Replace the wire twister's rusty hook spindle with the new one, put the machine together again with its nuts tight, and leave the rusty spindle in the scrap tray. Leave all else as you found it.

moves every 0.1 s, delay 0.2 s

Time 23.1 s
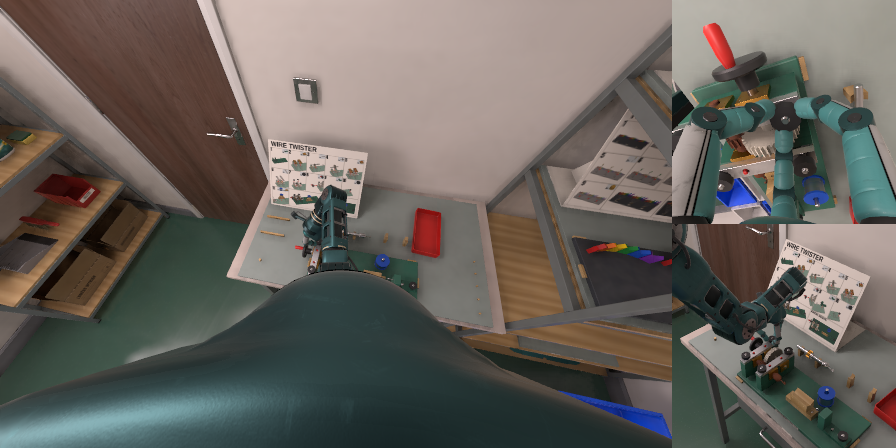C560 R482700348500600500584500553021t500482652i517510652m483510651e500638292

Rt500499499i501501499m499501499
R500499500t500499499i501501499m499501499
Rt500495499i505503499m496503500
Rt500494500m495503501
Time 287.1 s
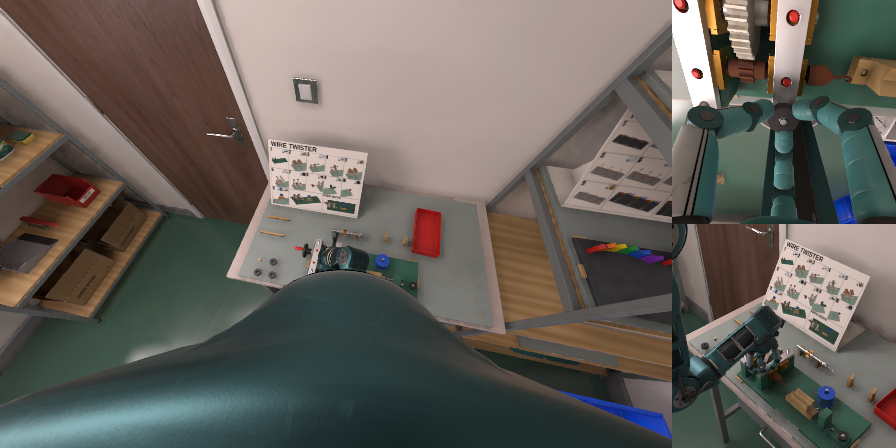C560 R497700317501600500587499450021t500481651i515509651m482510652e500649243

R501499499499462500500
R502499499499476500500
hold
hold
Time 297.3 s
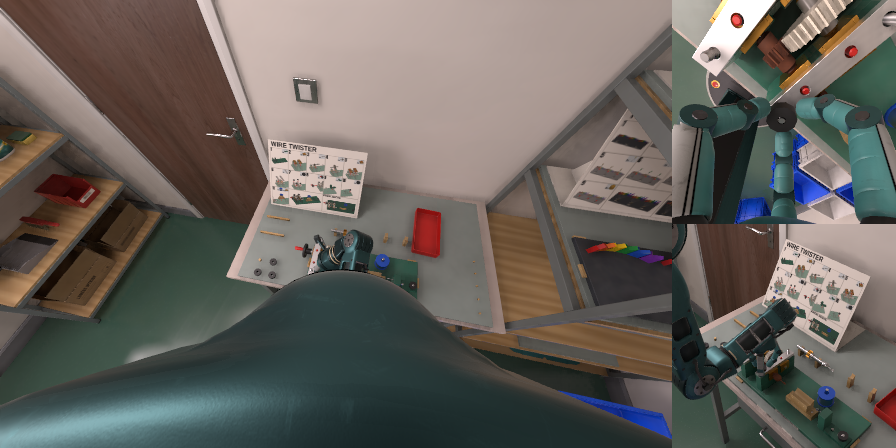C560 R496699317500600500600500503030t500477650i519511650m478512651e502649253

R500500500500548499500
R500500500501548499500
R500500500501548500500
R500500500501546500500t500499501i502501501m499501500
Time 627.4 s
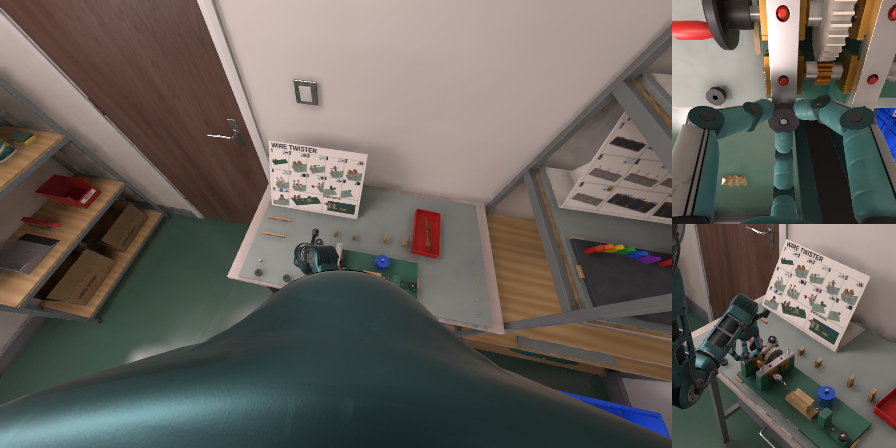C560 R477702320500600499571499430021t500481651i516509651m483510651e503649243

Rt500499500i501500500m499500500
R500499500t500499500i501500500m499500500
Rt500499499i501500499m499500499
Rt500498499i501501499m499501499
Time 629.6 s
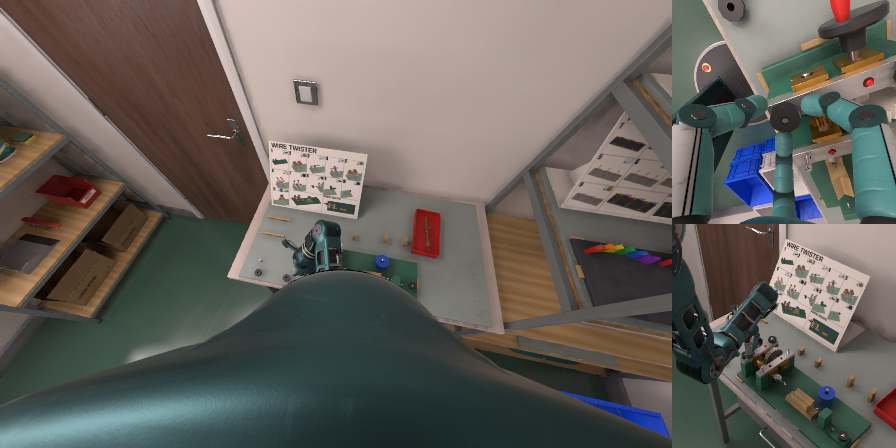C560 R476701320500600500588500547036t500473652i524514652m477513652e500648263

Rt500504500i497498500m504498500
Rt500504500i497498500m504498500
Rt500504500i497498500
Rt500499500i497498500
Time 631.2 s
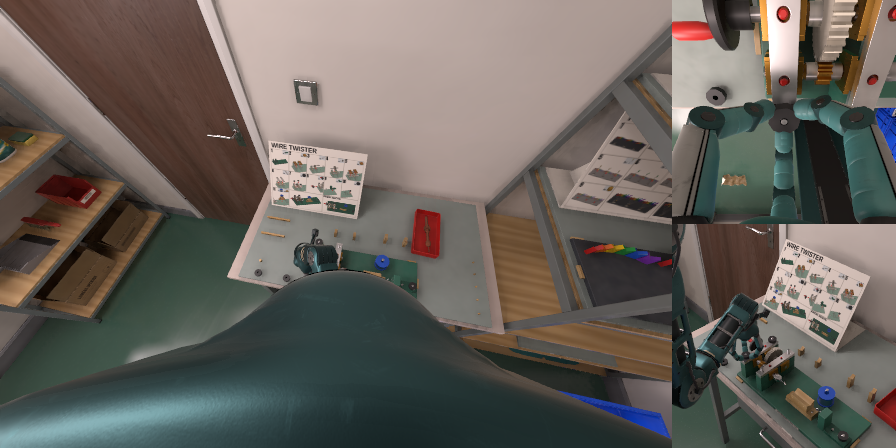C560 R477702320500600499571500430021t500482651i517510651m483510652e503649243

hold
hold
hold
Rt500514494i482490490m520488489
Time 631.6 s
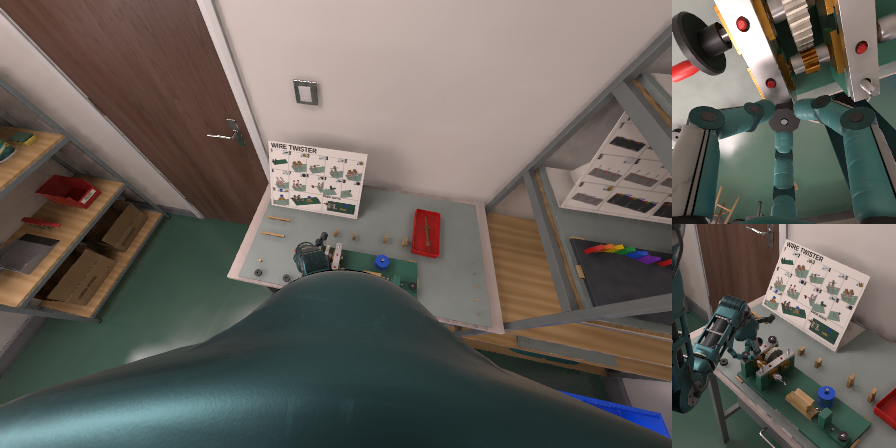C560 R477702320500600500547500412021t500482651i517510651m483510652e504649241

Rt500499500i499500500m501500500
Ri501500500m499500500
Rt500499500i501501500m499501500
Rt500499499i501501499m499501499
Rt500498499i501501499m498501499
Rt500497499i502501499m498501499
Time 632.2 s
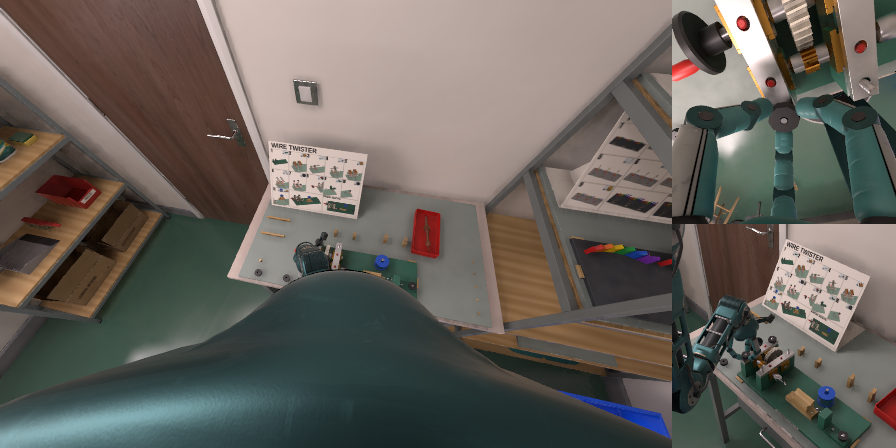C560 R477702320500600500547500412027t500479652i519511652m481511652e504649241

Rt500498500m498501500
R500500499500489500500i501501500m498501500
R500500499499469500500t500499501i502501501m498501501
R501499500500456500500t500498501m498501501
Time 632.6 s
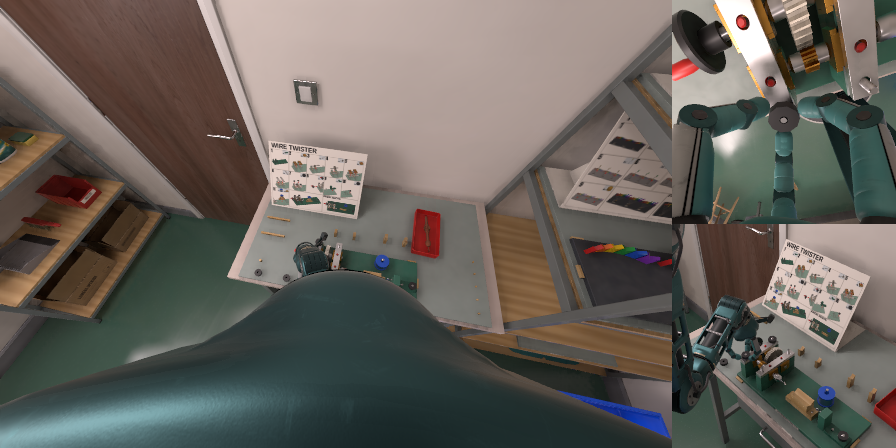C560 R477702320500600500549500413031t500476651i521512651m479512652e504649241

R501499501500451500500
R500500501500450500500i501501501
R500500502500450500500t500499501
R500500501500450500500
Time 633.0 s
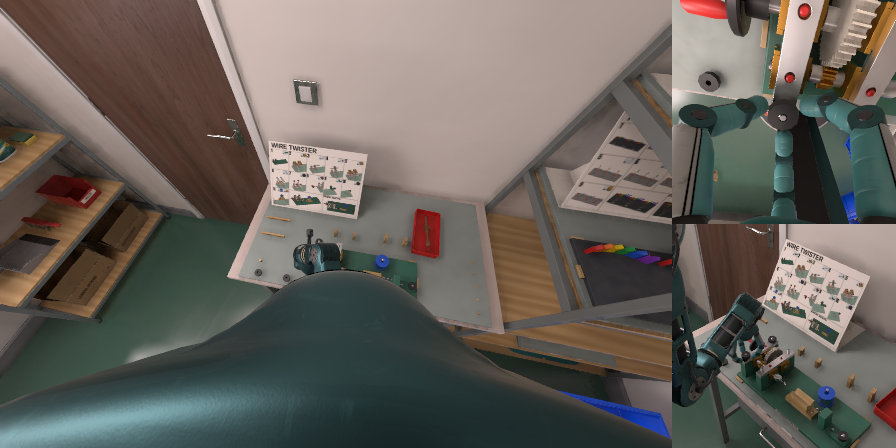C560 R477701320501600500592499460035t500474652i522513652m477513652e502649246

R500500501499451500500
R500500501499460500500
R500500501499474500500
R500500500499487500500
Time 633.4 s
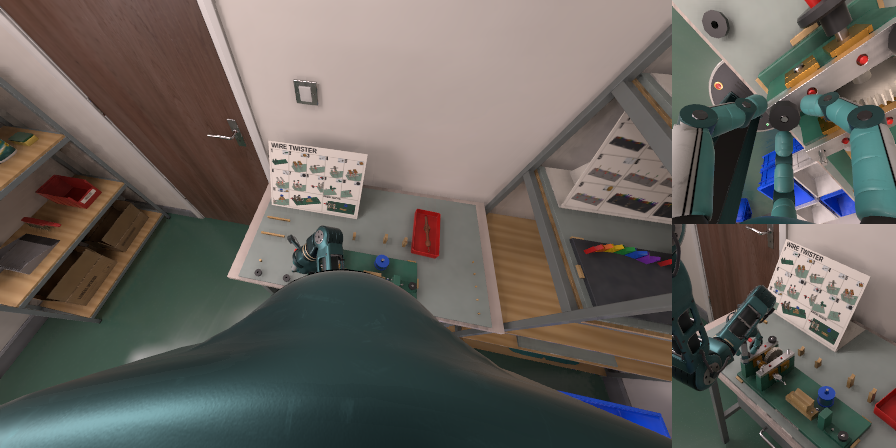C560 R477701320500600501595500531036t500473653i523513652m477513652e501649258

hold
hold
hold
Rt500506500i496498500m504498500
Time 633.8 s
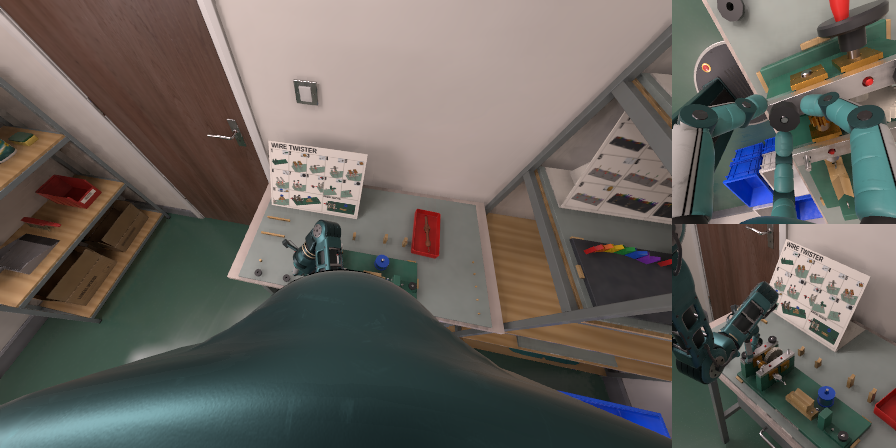C560 R477701320500600500588500547036t500473653i523513652m477513652e500648263

hold
Rt500506500i496498500m504497500
Ri496497500m504498500
Rt500512495i486492493m514492493
Rt500519490i477487486m522487486
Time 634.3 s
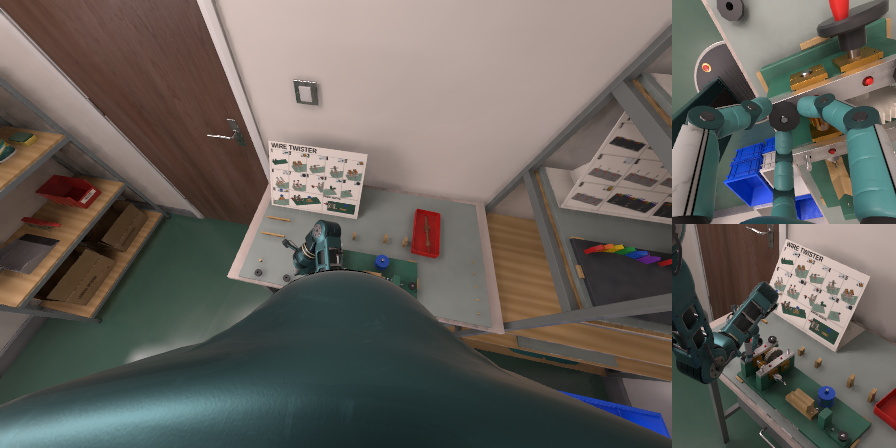C560 R477701320500600500588500547028t500478653i520512653m481511653e500648263

R501500500500509500500
R501500500500526500500t500516492i481489489m519489489
R501499500500538500500t500517491i479488487m521488487
R501499500501542500500t500519490i477487486m523486485
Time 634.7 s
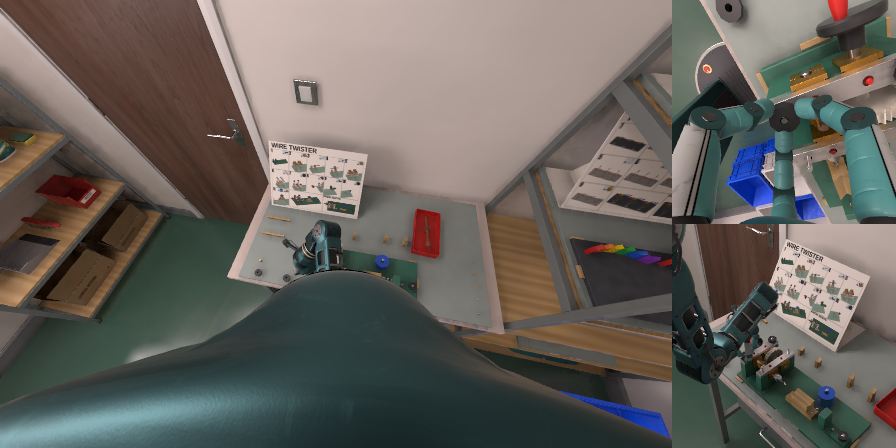C560 R477702320500600500590500543022t500481652i518510652m483510652e500649262

R501500500501543500500t500521488i474485483m526485482
R501500500500543500500
R501499499500542500500
R501499499501542500500t500521488
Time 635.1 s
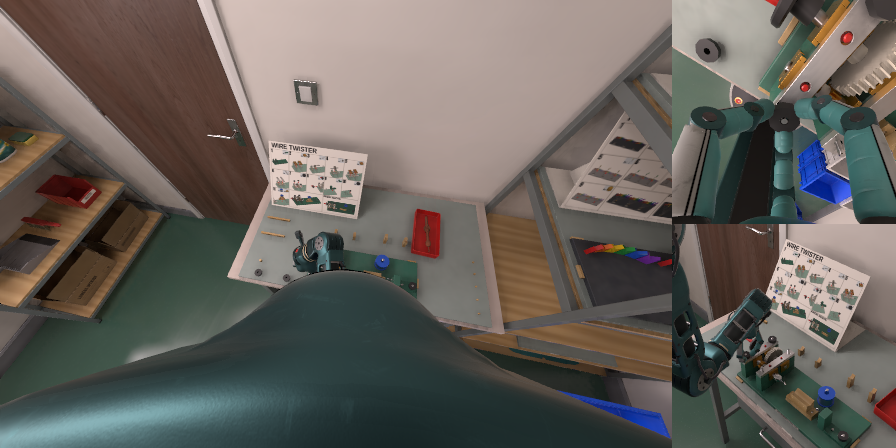C560 R477702320500600500599500485022t500481652i517510651m483510652e501649252

R501500499501542500500t500522488i473485482m527484481
R501500499501543500500i473484481
R500499499501533500500t500512495i485492492m515491492
R500499499501516500500t500499500i500500501m501500500
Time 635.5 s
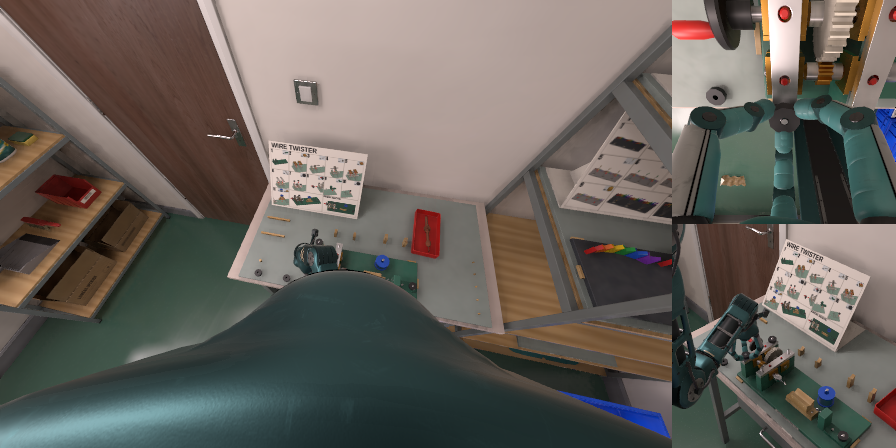C560 R477702320500600499571500430022t500482651i517510651m483510651e503649243

R500499500500505500500i501500500m499500500
Rt500499500i501501500m499501500
R500500500t500499499i501501499m499501499
Rt500498499i502501499m498501499
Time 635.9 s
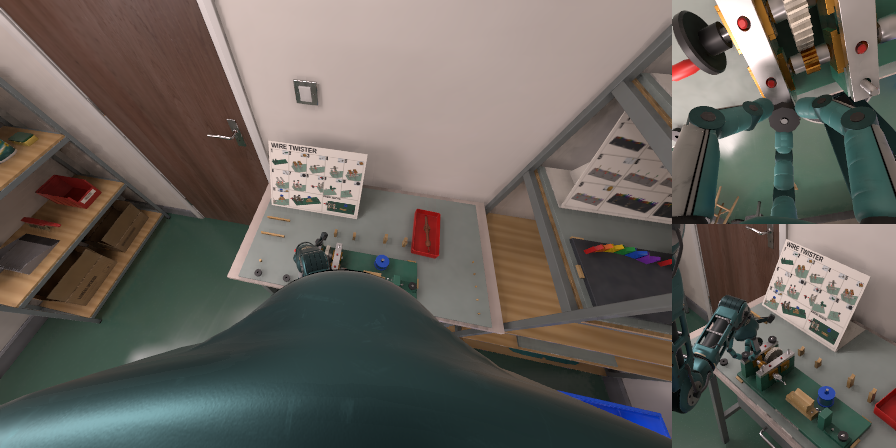C560 R477702320500600500547500412026t500479652i519511652m481511652e504649241

Rt500496499i503502499m497502499
Rt500497500m498501500
Rt500497501i502501501m498501501
Rt500498501
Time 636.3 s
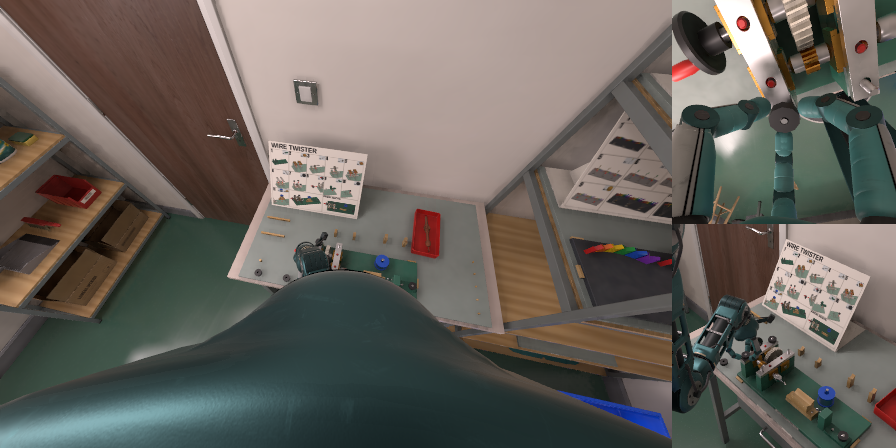C560 R477702320500600500547500412032t500476651i521512651m479512651e504649241

R500500499500489500500i501501501m499501501
R500501499500469500500
R501501500500455500500t500499500
R501500501500451500500
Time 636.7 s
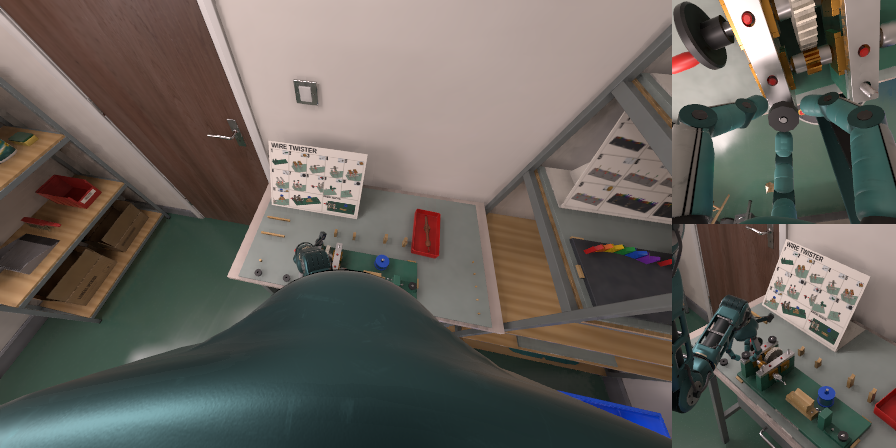C560 R477702320500600500558500418036t500474652i523513652m477513652e504649241

R500499502500451500500
R500500501500450500500
R500500501500450500500
R500500500499451500500
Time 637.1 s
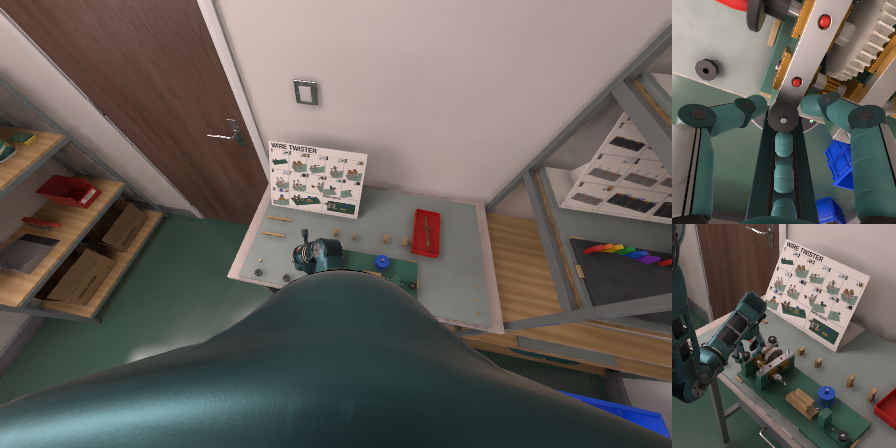C560 R477702320500600500597500478037t500473652i523513652m477513652e502649249

R500500500499460500500
R500500500499474500500
R500499500499487500500
hold
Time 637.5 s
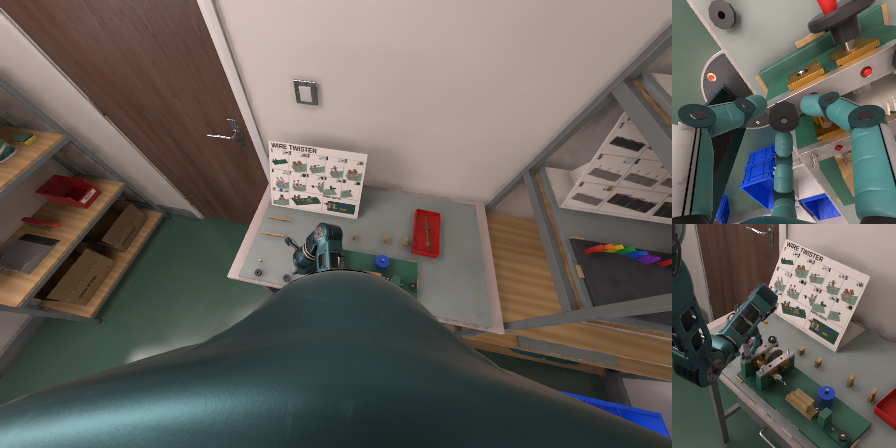C560 R477702320500600501591500541037t500473652i523513652m477513652e500649260

hold
R501501500500500499500
Rt500504500i496498500m504498500
R500500501
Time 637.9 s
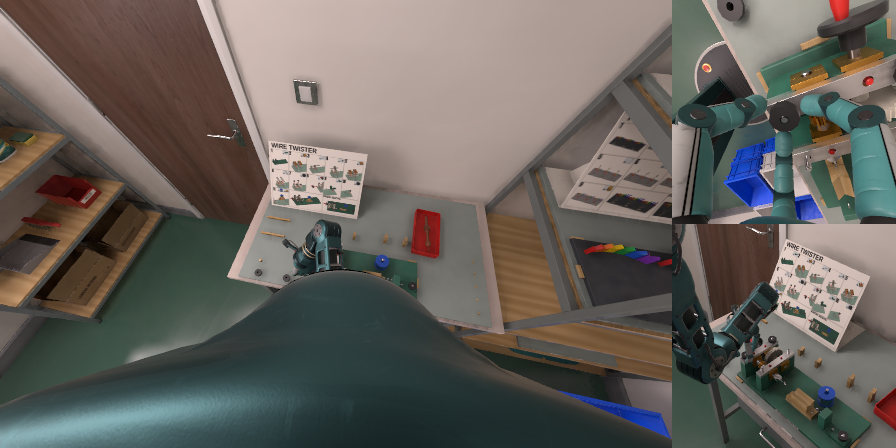C560 R477702320500600500588500547037t500473652i523513652m477513652e500648263

Rt500504500i496498500m504497500
Rt500504500i496498500m504497500
R500500499t500504500i496498500
Rt500506497i492495496m509495495
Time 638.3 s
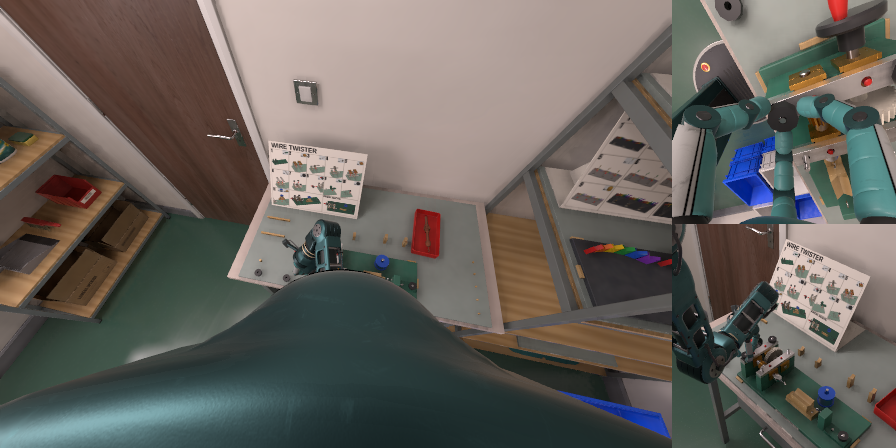C560 R477702320500600500588500547028t500477652i519511652m481511652e500648263

Rt500519490i476486484m525486484
Rt500529482i464479471m536479471
R500499500500509500500i466480473m534480473
R500499500500526500500t500529482i465480471m536479470
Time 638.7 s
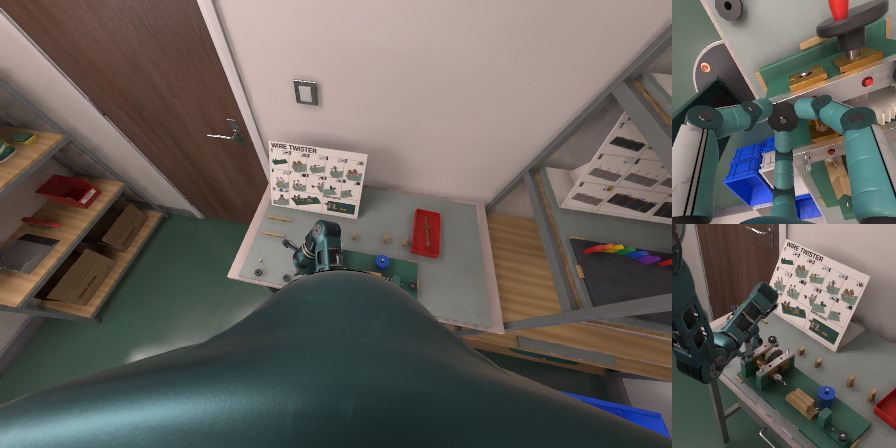C560 R477702320500600500588500547023t500480651i517510651m483510652e500648263

R500499499501538500500i465480471m537479469
R500499499501542500500t500529482i464479470m538478468
R500499499500542501500t500529481i464479469m538478467
R500499499500542501500
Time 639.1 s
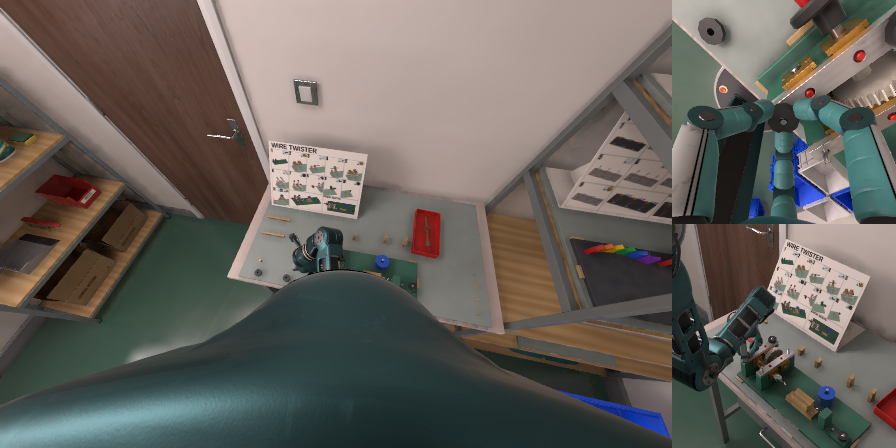C560 R477702320501600500600499508021t500481651i516509651m483510651e501649257

R500499499501542500500
R500498499501542499500t500530481i463479468m539478466
R500498499501542500500t500530480i462479466m540477464
R500499499501542500500
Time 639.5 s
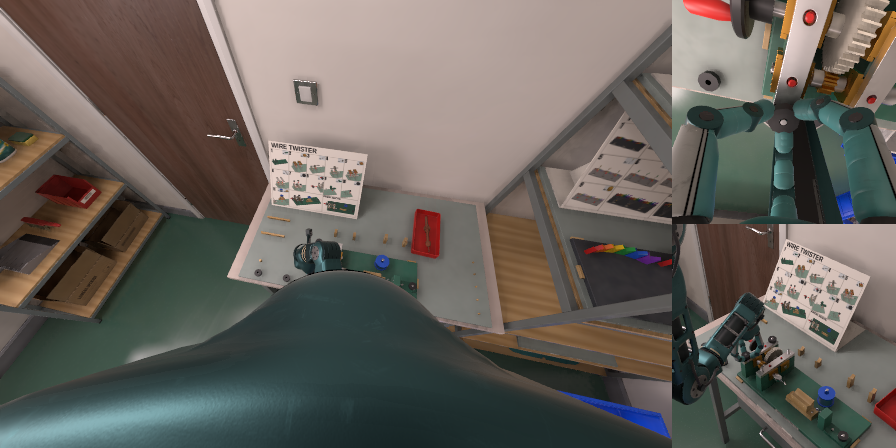C560 R477702320500600499586499448021t500481650i516509651m483510651e502649247

R500498500501533500500
R500498500501516500500
hold
hold
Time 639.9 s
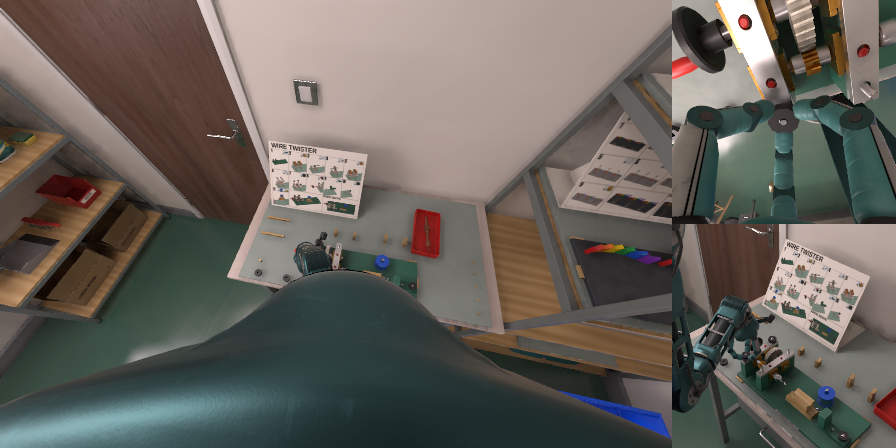C560 R477702320500600499548500412021t500481650i516509651m483510651e504649242

hold
hold
R500497500
R500497499
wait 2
Rt500516492i478488486m523487485
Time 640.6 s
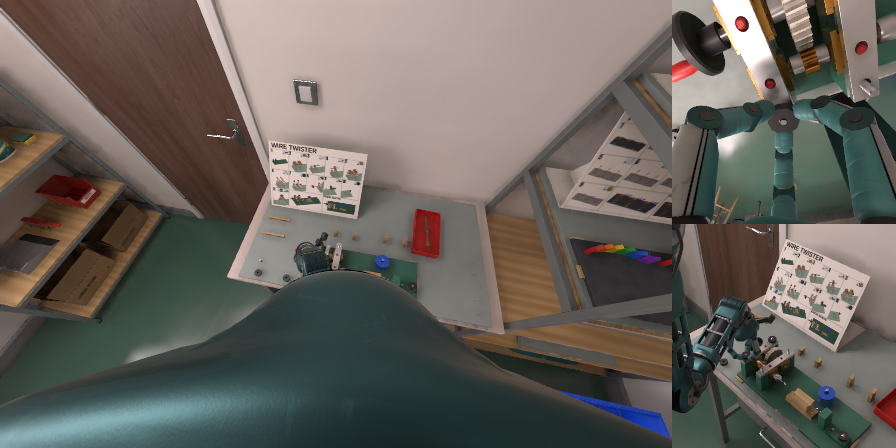C560 R477702320500600500547500412021t500481650i516509651m483510651e504649241

Rt500501500i499500500m501500500
Rt500499500i501500500m499500500
Rt500499500i501500500m499500500
Rt500499499i501500499m499500499
Rt500498499i501501499m499501499
hold
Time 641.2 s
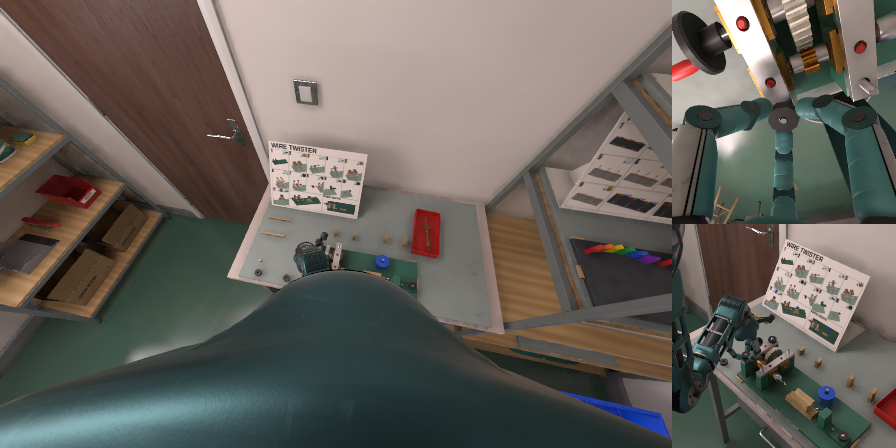C560 R477701320500600500547500412026t500479651i518511652m481511652e504649241

hold
R500500500500489500500i501501500m498501500
R500500499500470500500t500499501i503501501m497502501
R500500500500456500500t500498501
R499500500500451500500
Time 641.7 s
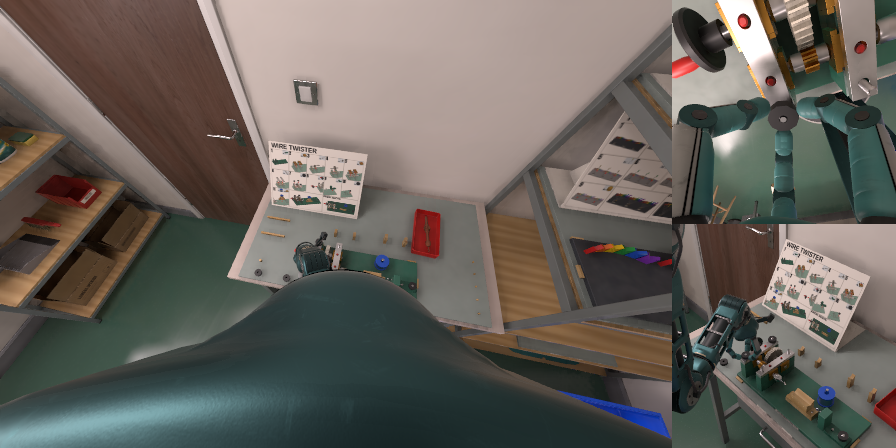C560 R477701320500600500553500415030t500477650i520511651m480512651e504649241

R499500501500450500500t500499501
R500500501500450500500t500499501i501501500
R501500501499450500500t500499501i501501501
R501500501499450500500
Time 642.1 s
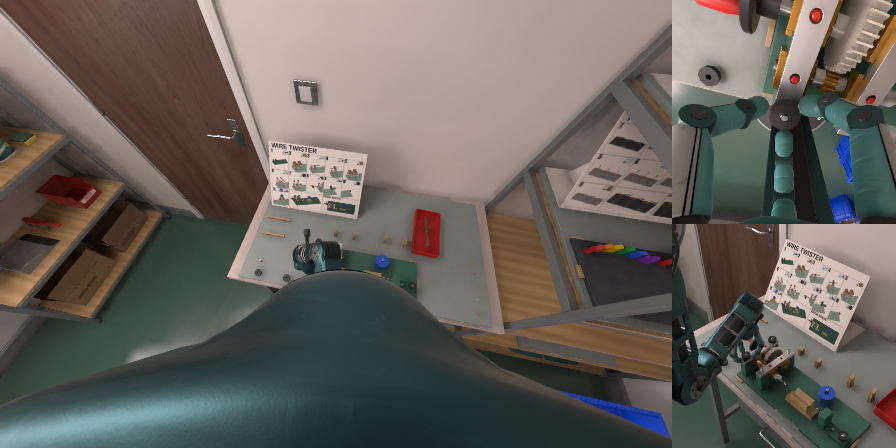C560 R476701320500600500595500468034t500475651i522513652m477513652e502649249

R500500501499459500500t500499500
R500500500499474500500
R500500500500488500500
R500500499500496500500
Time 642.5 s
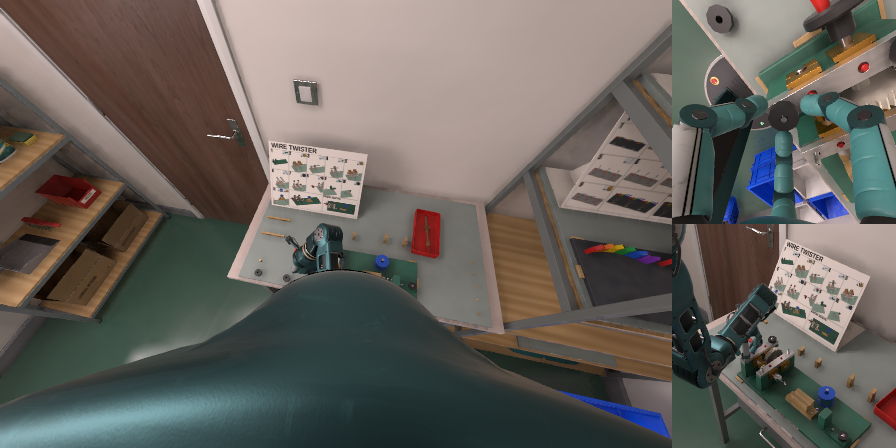C560 R477701320500600500593500537036t500474652i523513653m477513652e500649261

R501500500
hold
Rt500504500i495497500m504498500
hold
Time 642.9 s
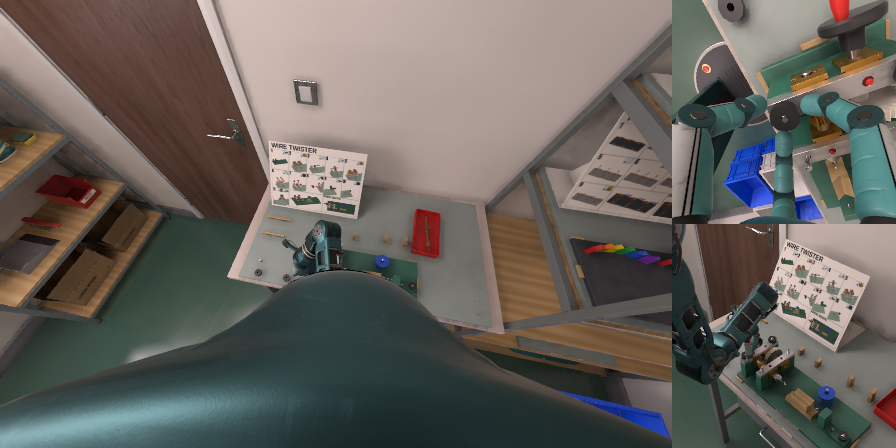C560 R477701320499600500588500547037t500473652i523513653m477513652e500648263

Rt500504500i495497500m504498500
Rt500504500i496498499m504498500
Rt500502500i499499499m501499500
Rt500510495i485492492m513493493
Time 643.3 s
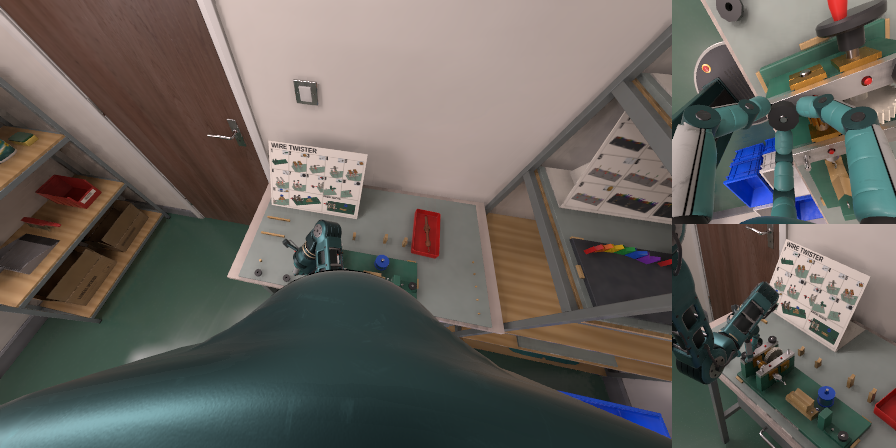C560 R477701320500600500588500547028t500477652i519511653m480511652e500648263

Rt500519490i474485484m524486485
Rt500521489i471483481m527485482
R500499499500509500500t500521489i472484481
R500499499500526499500m527485482
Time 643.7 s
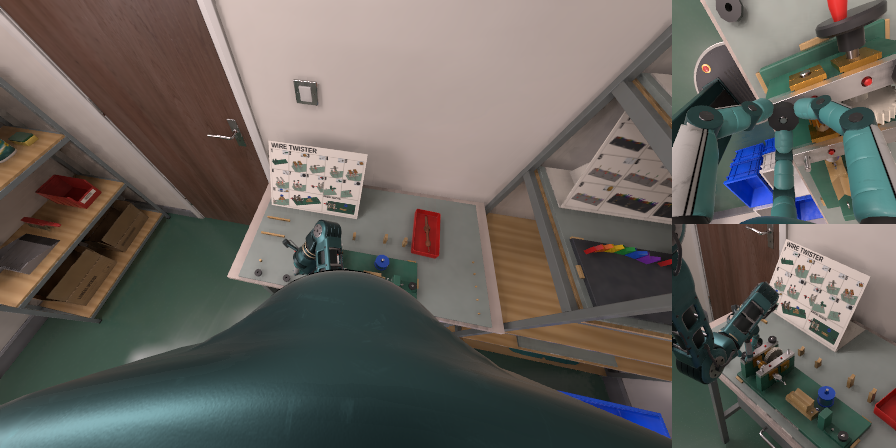C560 R477702320500600500588500547023t500480651i517510652m483510651e500648263

R500499499500538500500t500521488i471483479m528484480
R500499499500542500500t500524486i468482476m531482476
R500499499500542500500t500526484i465480472m534480473
R500499498500542500500t500528483i464479470m536479471
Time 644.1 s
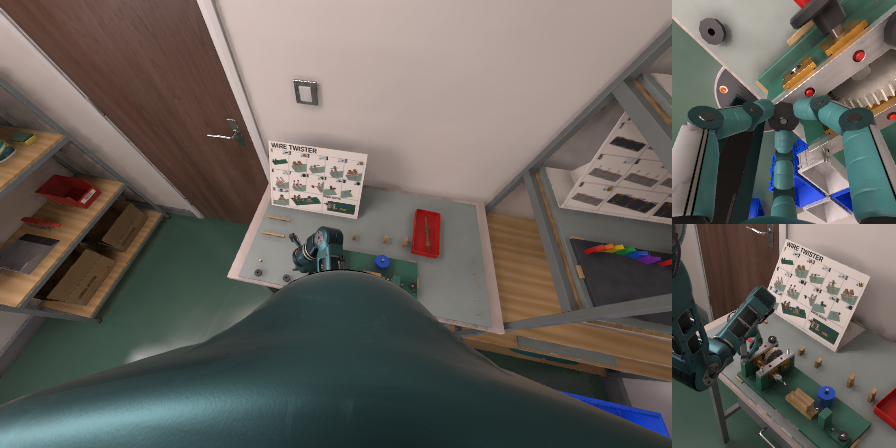C560 R477702320500600500600500509022t500481651i516509652m483510651e501649257

R500499498501542500500m536479470
R500499498501542500500
R500499498501543500500
R500499498501543500500
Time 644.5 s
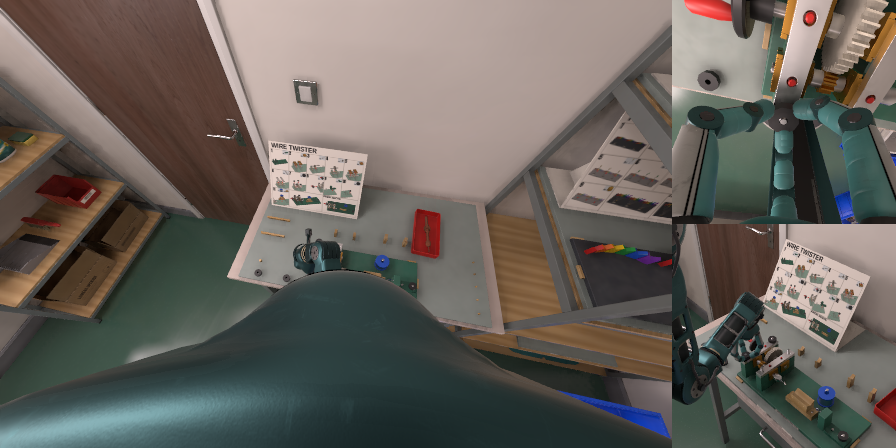C560 R477702320501600499586499449021t500481651i516509651m483510651e502649247

R500499499501533501500t500515493i479488488m521488488
R499498499501516501500t500501500i499500500m501500500
Rt500499500i501500500m499500500
Rt500499500i501500500m499501500
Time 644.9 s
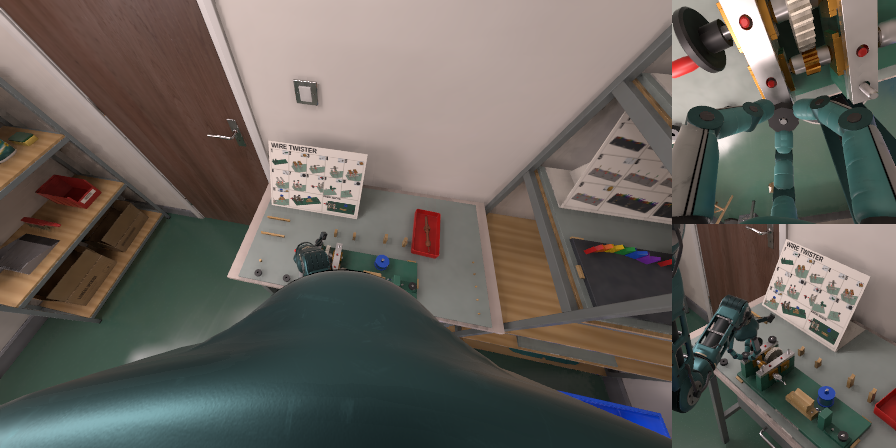C560 R477702320500600500548500413022t500481651i516509652m483510651e504649241

R500500500t500499499i501500499m499501499
Rt500498499i501501499m498501499
Rt500497499
Rt500498500i501501499
R500500499500489500500t500501500i501500500
R500500499499469499500t500501500i502501500m499501500
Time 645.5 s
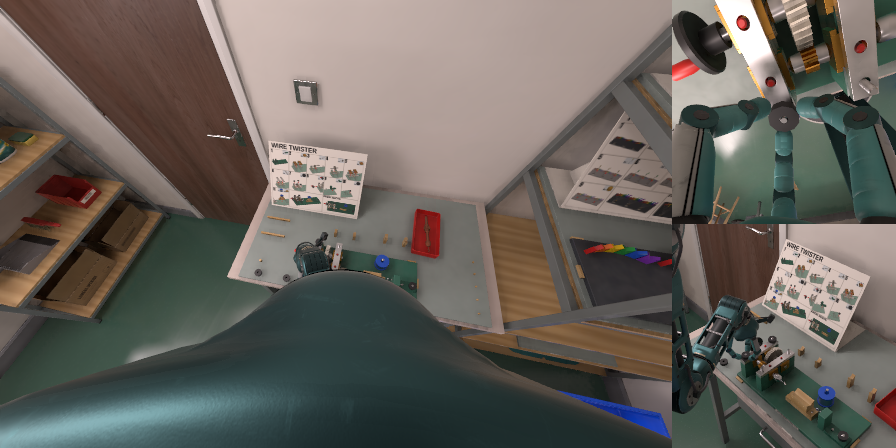C560 R477701320500600500547501412029t500477651i520511652m480512651e504649241

R501499500499456499500t500499501i503501501m498501501
R500499501500451500500
R500500501500450501500
R500500501500450501500t500499500
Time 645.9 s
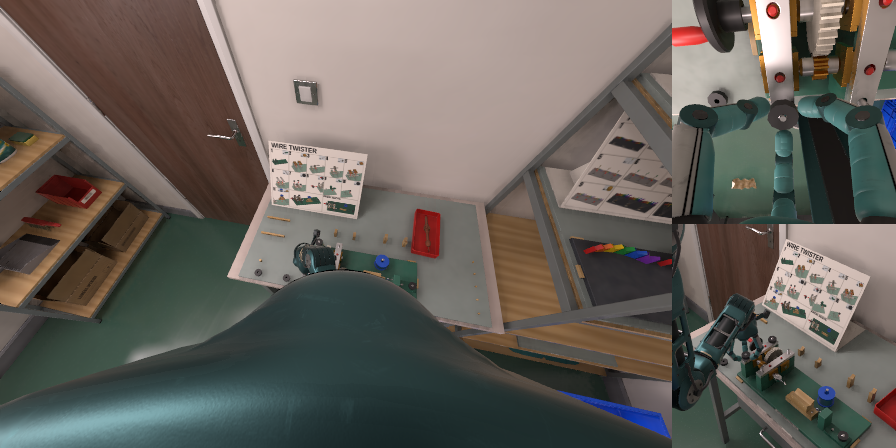C560 R477701320501600500577499436032t500476651i521512652m479512651e503649244

R501500501500451500500t500499500
R501500500500451500500t500498500i501501500m499501500
R500500500499459500500t500499501
R500500500499474500500
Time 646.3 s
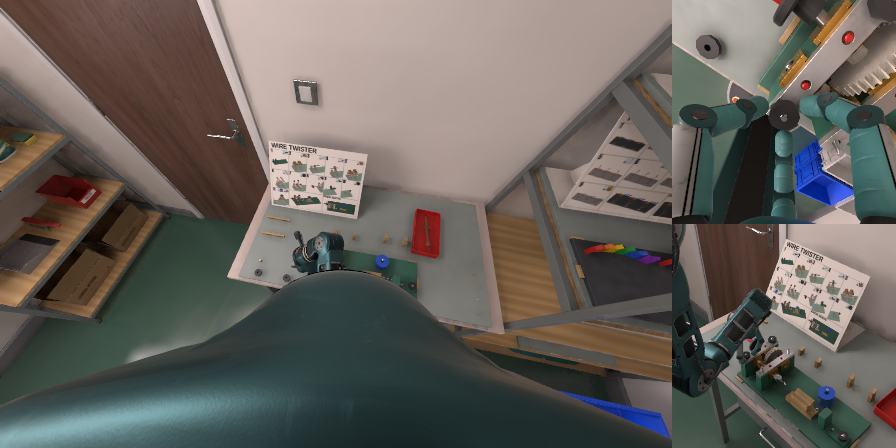C560 R477701320500600501600500505035t500475652i522513652m478513652e501649255

R500500500499487499500
hold
Rt500499500
hold
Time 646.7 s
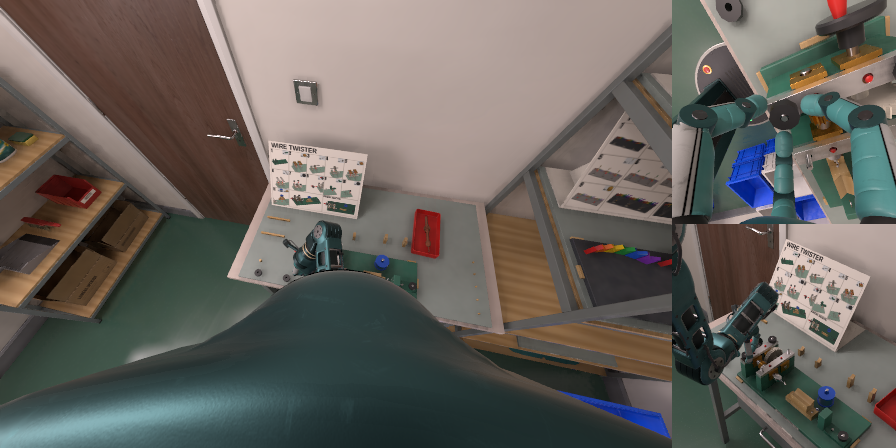C560 R477701319500600500588500547037t500473653i523513652m477513652e500648262

Rt500505500i496498500m503498500
hold
Rt500505500i496498500
Rt500504500i496498500m503498500
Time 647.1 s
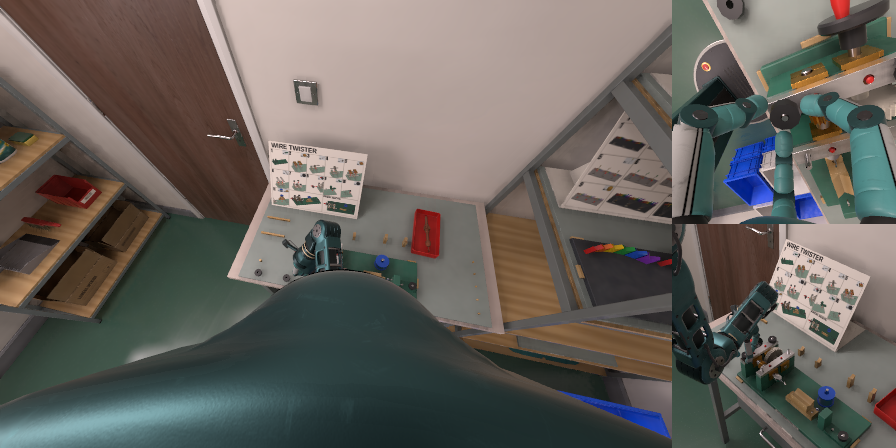C560 R477701320500600500588500547034t500475653i522513652m478513652e500648263

Rt500501500i499500500m503498501
Rm503498501
R500500500500509500500t500508497i491495496m507496497
R500500500500526500500t500521490i475486485m522488486
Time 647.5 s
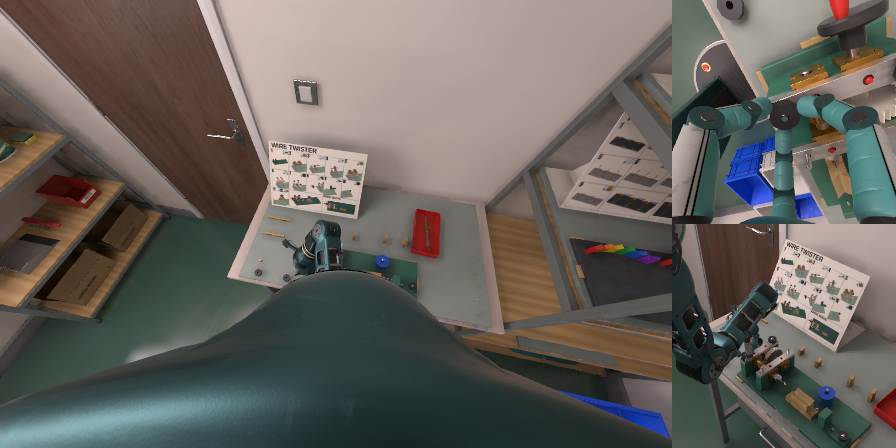C560 R477701320500600500588500547028t500478653i520512653m481511653e500648263

R500500500500538500500t500527485i468481478m529483478
R500500500501542500500t500521489i475485484m522487485
R500499500501542500500t500521489i474485484m523486484
R501499499501542500500t500522488i473484482m525485482
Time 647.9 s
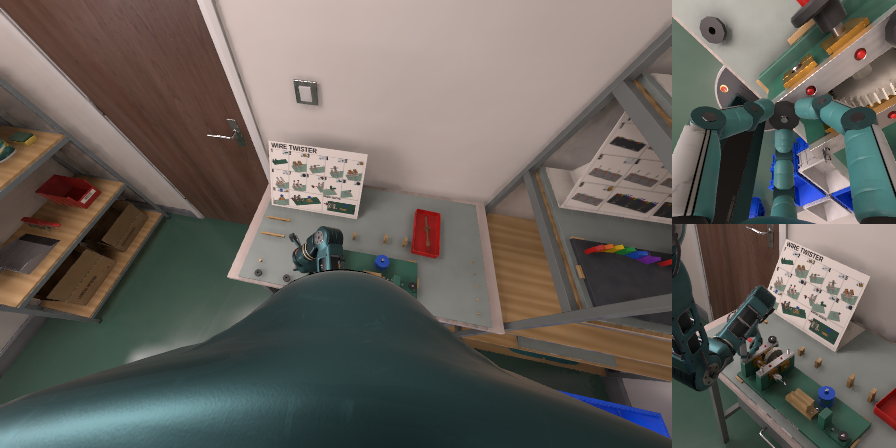C560 R477701320500600499600500508022t500481652i518510652m484510651e501649257

R501500499500542500500t500523488m526485482
R501500499500542500500m525485483
R501499499501542500500t500522488
R501500499501542500500
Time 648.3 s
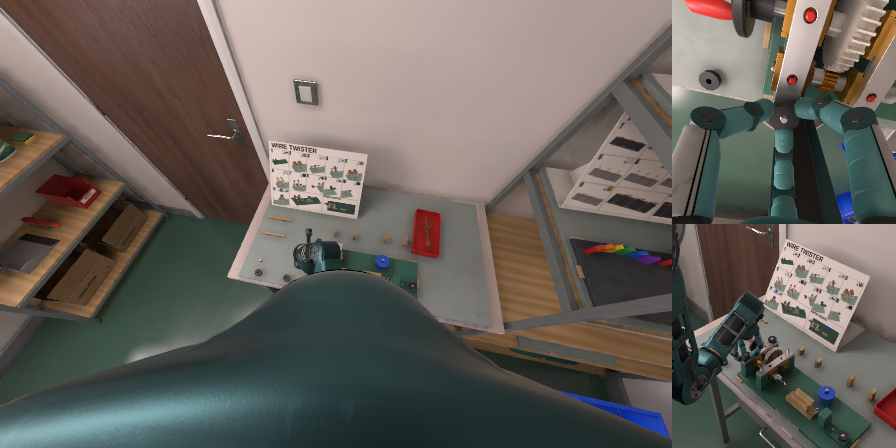C560 R477702320500600499585499448022t500481652i517510652m484510651e502649247

R500500499501533500500i474485483m524486483
R500499499501516500500
hold
hold
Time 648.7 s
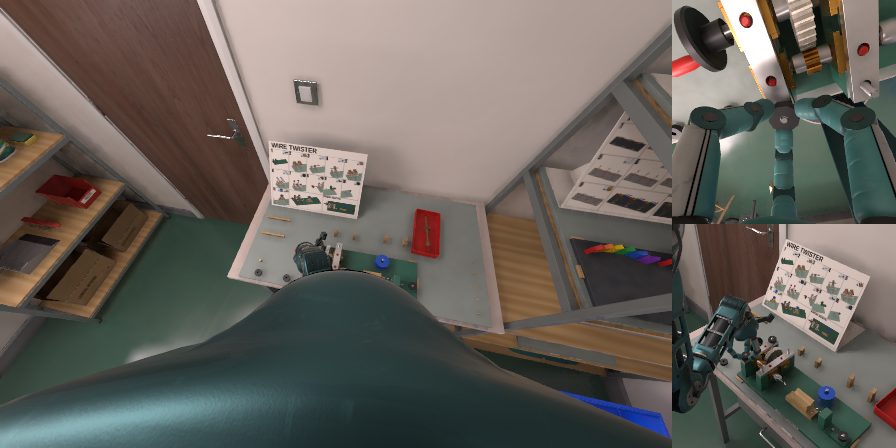C560 R477702320499600500548501412022t500481652i518510652m483510651e504649241

Rt500515493i482490490m517490490
Rt500505498i493496497m506496497
Rt500499500i501500500m499500500
Rt500499500
Rt500499500i501501500m499501500
Rt500498500i501501500m499501500
Rt500496500i503502500m496502500
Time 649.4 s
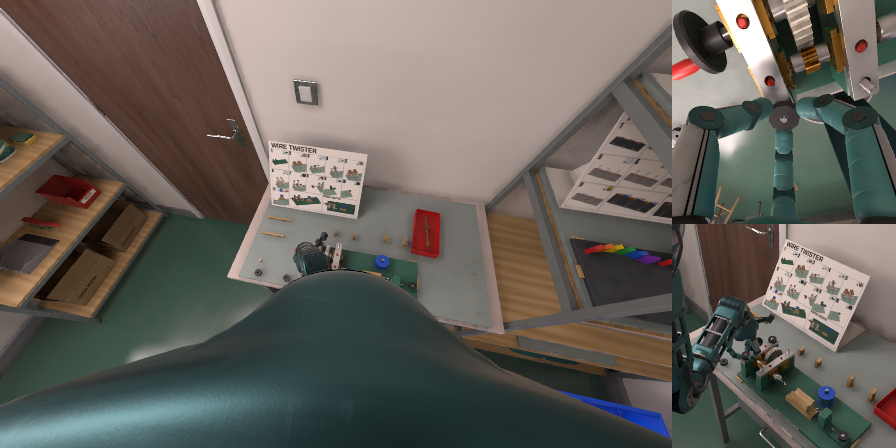C560 R477701320500600501547501412027t500478653i520511652m481511652e504649241

Rt500495499i504502500
Rt500496500
Rt500498500m498501500
R500500500500497500500
R501501500499480499500
